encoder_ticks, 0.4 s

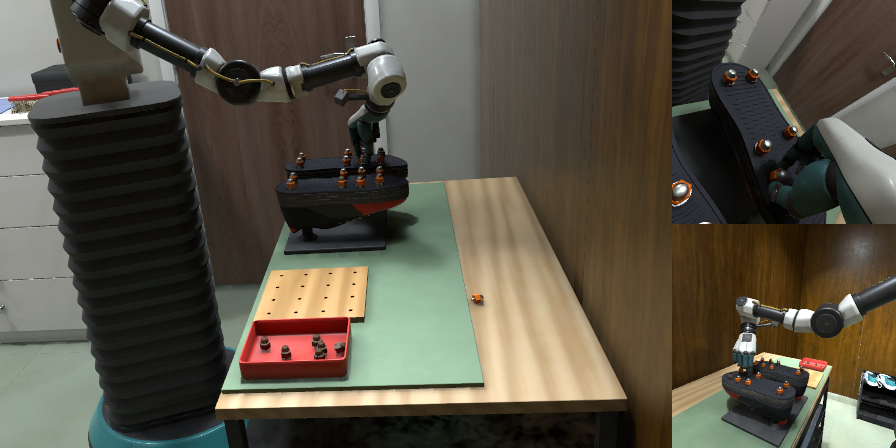R joints 49 20 50 50 -112 -102, 523 -322 965, 0 0 -100, -18 98 0, 4, tips 15 33 124, 15 60 125, 7 44 72, -10 41 64, -21 39 57. Torso joints 460. Base. Camera 72 -1786 1439, 23 90 -38, 96 -28 -9
2608,2276,2614,2614,772,882,4,15,33,124,15,60,125,7,44,72,-10,41,64,-21,39,57,460,0,0,2048

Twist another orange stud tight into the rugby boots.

2530,2307,2746,2683,832,1061,0,18,63,112,21,30,110,7,44,67,-10,40,59,-21,40,54,460,0,0,2048
